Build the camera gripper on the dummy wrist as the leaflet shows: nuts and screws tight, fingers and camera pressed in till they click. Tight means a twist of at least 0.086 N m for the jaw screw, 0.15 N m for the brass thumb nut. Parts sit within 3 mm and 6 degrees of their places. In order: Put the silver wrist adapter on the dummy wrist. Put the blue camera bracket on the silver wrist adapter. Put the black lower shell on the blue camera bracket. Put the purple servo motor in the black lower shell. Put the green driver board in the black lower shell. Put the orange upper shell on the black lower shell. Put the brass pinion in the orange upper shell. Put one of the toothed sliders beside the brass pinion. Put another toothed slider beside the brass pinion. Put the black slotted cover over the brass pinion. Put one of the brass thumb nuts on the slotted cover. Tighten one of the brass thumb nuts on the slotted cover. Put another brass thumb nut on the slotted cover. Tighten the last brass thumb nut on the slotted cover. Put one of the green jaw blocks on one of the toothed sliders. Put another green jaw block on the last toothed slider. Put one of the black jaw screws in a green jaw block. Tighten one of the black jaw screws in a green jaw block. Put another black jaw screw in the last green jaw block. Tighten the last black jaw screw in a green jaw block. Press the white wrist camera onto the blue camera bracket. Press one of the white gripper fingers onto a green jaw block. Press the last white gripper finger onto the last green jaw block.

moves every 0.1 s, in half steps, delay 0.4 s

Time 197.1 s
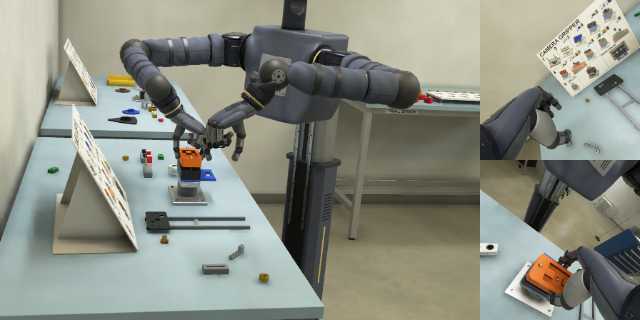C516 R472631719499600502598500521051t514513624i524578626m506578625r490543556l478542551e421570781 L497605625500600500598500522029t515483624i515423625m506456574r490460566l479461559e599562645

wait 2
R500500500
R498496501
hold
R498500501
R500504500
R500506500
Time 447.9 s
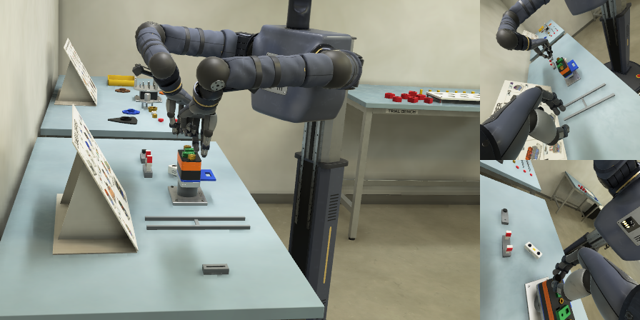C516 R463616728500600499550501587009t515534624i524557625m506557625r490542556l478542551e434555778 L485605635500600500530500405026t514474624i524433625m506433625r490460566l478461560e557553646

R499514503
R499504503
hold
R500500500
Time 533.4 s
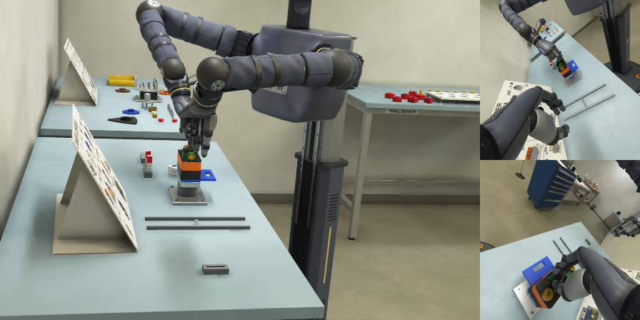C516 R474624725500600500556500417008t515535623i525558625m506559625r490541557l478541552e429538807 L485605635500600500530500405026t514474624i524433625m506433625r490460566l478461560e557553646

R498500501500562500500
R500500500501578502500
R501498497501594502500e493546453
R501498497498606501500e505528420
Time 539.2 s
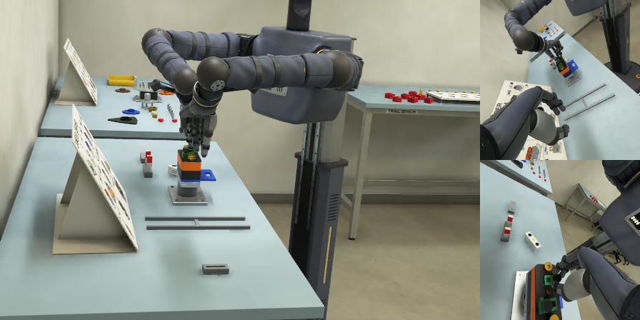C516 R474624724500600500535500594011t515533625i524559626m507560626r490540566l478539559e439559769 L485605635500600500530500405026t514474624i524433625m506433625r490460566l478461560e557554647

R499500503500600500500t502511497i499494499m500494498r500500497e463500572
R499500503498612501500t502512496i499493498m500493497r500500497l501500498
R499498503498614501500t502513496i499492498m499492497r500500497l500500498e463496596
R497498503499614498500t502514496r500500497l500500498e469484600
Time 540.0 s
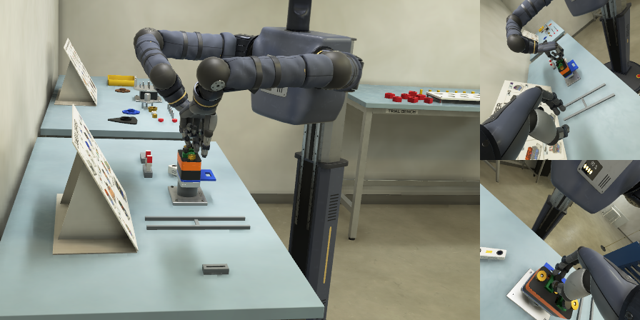C516 R474624724499600500597501524009t514534624i524557625m506559625r490540561l479540555e429560788 L485604635500600500530500405026t514474624i524433625m506433625r490460566l478461560e557554647

R500500500498582501500e516408517
R500500500498564501500t503513496i497492497r500501499l500501499e528394490
R500498500498546501500
R498498501500538500500e526436480
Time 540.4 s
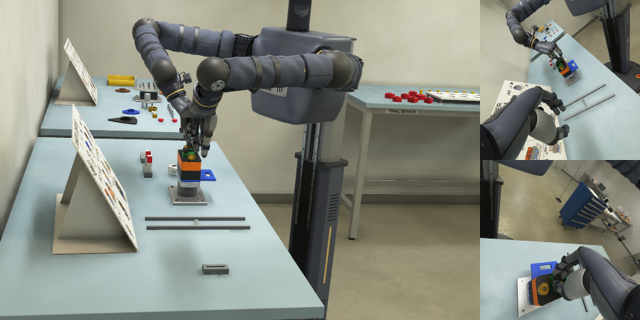C516 R474624725500600501584501446008t514535624i525557626m505559625r490541558l478541553e426553806 L485605635500600500530500405026t514474624i524433625m506433625r490460566l478461560e557554647

R501500502500540500500r499502499e503490501
R501500502500542500500
R498500501500550500500
R498500501500566500500e482554503
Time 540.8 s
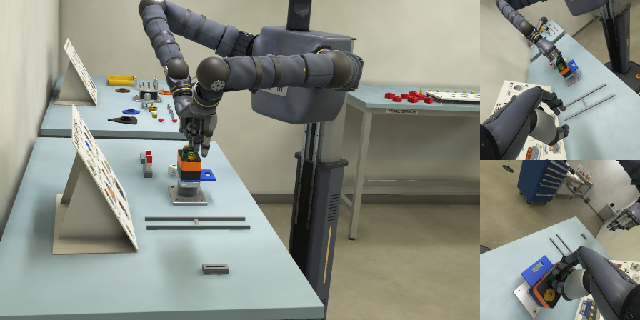C516 R474624725500600500549500413008t515535624i524557626m505558625r490541557l478542551e431534806 L485605635500600500530500405026t514474624i524433625m506433625r490460566l478461560e557554647

R500500500500582500500
R499500498498598501500e498538444
R499500498499608503500
R499498498501606502500e519516396
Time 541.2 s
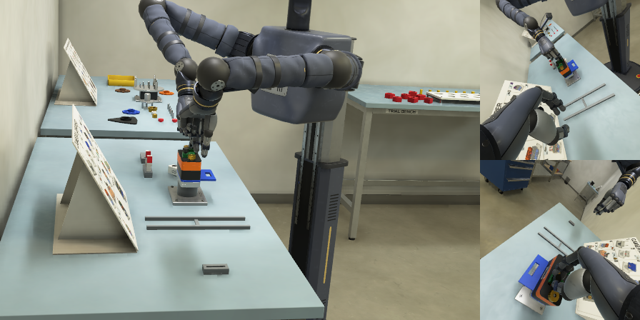C516 R474624725500600501519501402008t515535624i524557626m505558625r490543556l478542551e429537807 L485605635500600500530500405026t514474624i524433625m506433625r490460566l478461560e557553647

R501498497500596500500
R501500497501578502500e527510416
R500500500501560502500
R499500503503542501500
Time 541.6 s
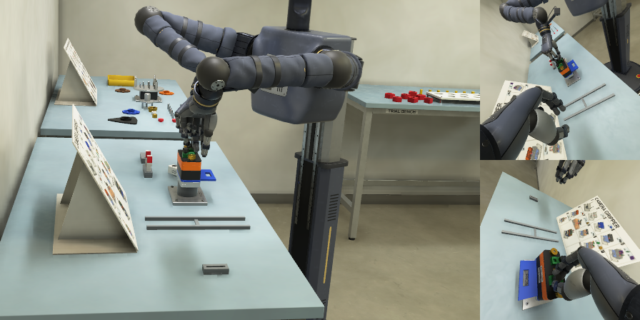C516 R474624725500600500453500412008t515535624i524557626m505558625r490543556l478542551e429546797 L485604635500600500530500405026t514474624i524433625m506433625r490460566l478461560e557554647

R499500503503526501500
hold
R500500500500504500500
hold
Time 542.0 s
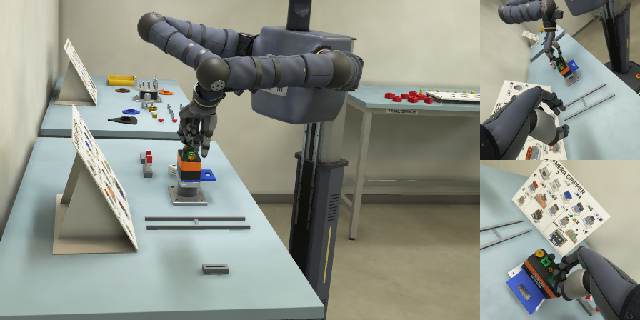C516 R474624725500600499412500453008t515535624i524557626m505558625r490543556l478542551e434549780 L485605635500600500530500405026t514474624i524433625m506433625r490460566l478461560e557554647

hold
Rt501511497i499493498m500495498
Rt500504499i499497499m500498499
R498500501500498500500t500499500i500501500m500501500
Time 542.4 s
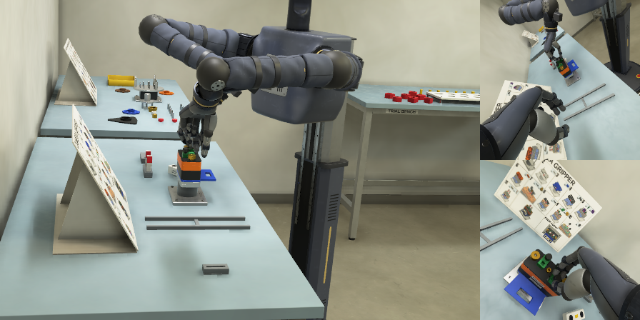C516 R474624725500600500407500464008t515535624i524557626m505558625r490543556l478542551e435550777 L485605635500600500530500405026t514474624i524433625m506433625r490460566l478461560e557554647

Rt500498500i500502500m500502500
R499498503500494500500t500497500i500503500m500503500
R499496503500486500500t500496500i500504500m500504500
R499492503500468500500t501496500i499507500m500505500r500499502l500500502
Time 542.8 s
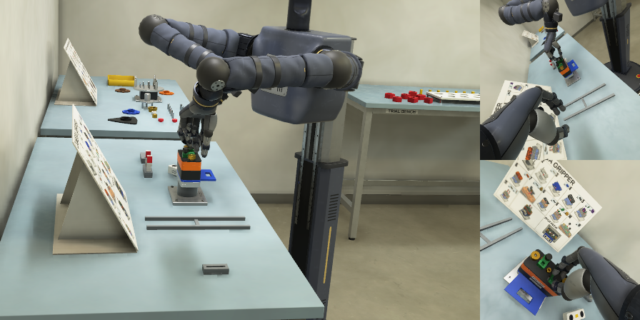C516 R474624725500600500407500464009t515534624i524557626m505558626r490543556l478542551e435550777 L485605635500600500530500405026t514474624i524433625m506433625r490460566l478461560e557554647

R499488503500446500500t501498500i500505500m501503500r500498506l501498505e483474553
R499490503500420500500r500499504l500499503e474474583
R499492503500400500500r501497504l501498505e470482608
R499496503500390500500r500498504l501499504e475488615
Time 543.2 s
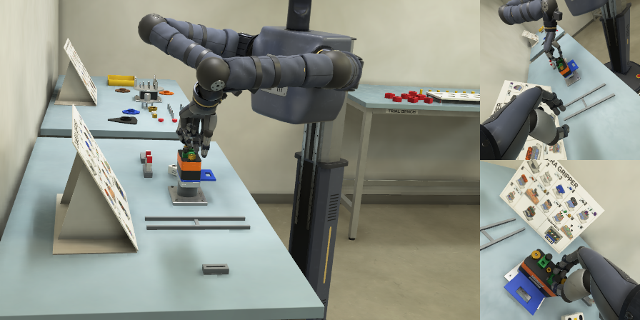C516 R474623725500600500410500456017t514530625i524561626m505562626r490543556l478542551e434549779 L485605635500600500530500405026t514474624i524433625m506433625r490460566l478461560e557554647

R498498501499390498500
R500500500499400498500r500500502l500500502e499472570
R500498500499412498500r500501502l500500501
R499498498499430498500
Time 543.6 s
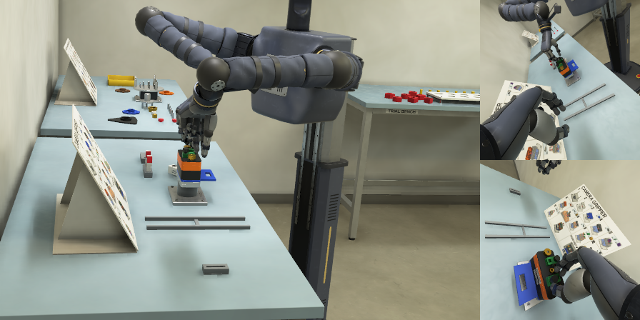C516 R474622725499600501452501412021t515529625i524565626m506564626r490540561l478540556e429545795 L485605635500600500530500405026t514474624i524433625m506433625r490460566l478461560e557554647

R498496496499446498500
R498498496499452498500e496506502
R497498497497452499500e480556515
R498502501500448500500e474582515
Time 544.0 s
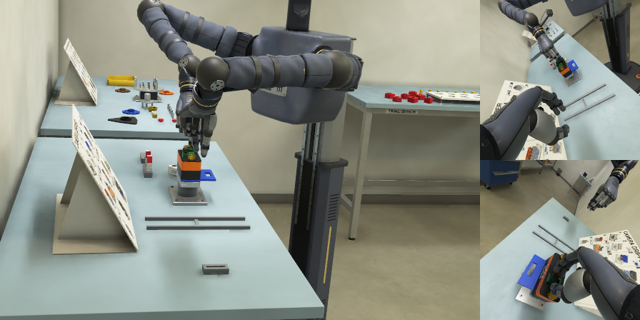C516 R474622726499600501520501402021t515529625i524565626m506564626r490540565l479539559e429539809 L485605635500600500530500405026t514474624i524433625m506433625r490460566l478461560e557554647

R499502503500434500500e476602506
R500500500500418500500
R499500498500404500500
R501500497500392500500
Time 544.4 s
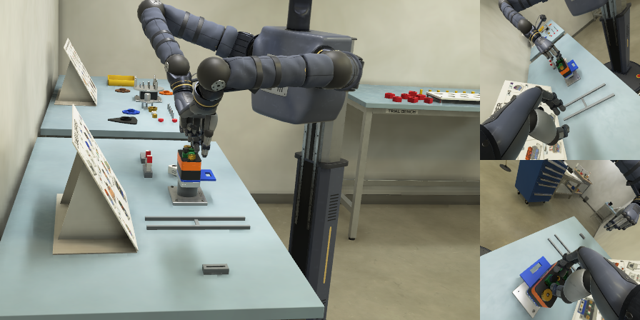C516 R473621725500600500554500416021t515529625i524565626m506564626r490540566l479539559e428539810 L485605635500600500530500405026t514474624i524433625m506433625r490460566l478461560e557553647

R502500499500388500500e513530409
R501500497500386500500
R501500497500386500500e529510396
R502502499501388502500e535494400
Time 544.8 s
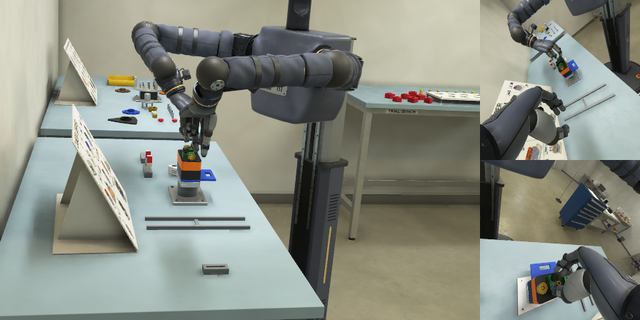C516 R473621725500600500593500463021t515529625i524565626m506564626r490540566l479539559e425558806 L485604635500600500530500405026t514474624i524433625m506433625r490460566l478461560e557553647

R500502500502398504500e537480414
R500506500502410504500
R499508498501426502500e528494449
R499508498499444503500e521494463
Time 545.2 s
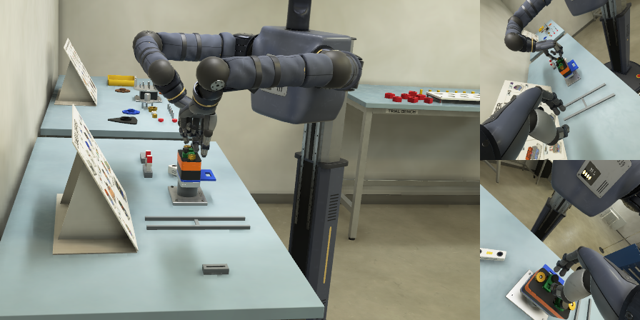C516 R473621725501600499590499544021t515529625i524565626m506564626r490540566l479539559e429563787 L485604635500600500530500405026t514474624i524433625m506433625r490460566l478461560e557553647

R498510501499464503500e515496474
R501508502501478502500
R498504501501490502500
hold
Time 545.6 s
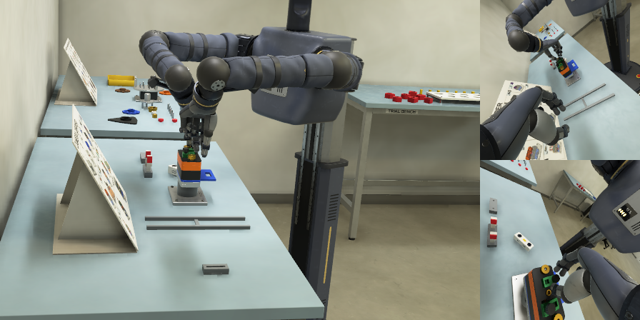C516 R474622725501600500548499588021t515529625i524565626m506564626r490540566l479539559e436561773 L485604635500600500530500405026t514474624i524433625m506433625r490460566l478461560e557554647

hold
Rt500501500i500497500m500499500
Rt500505500i500493500m500494500
hold
